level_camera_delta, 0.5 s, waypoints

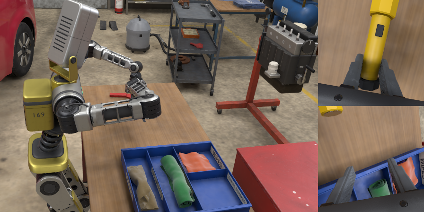R 24 930 1551, 38 89 24, 88 -43 21, 56. L -50 986 1749, 7 95 -30, -97 0 -25, 27. Base. Camera 1130, 4 49 87, 100 -7 0

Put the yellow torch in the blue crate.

R500499500500500500499 L556497432499502500493
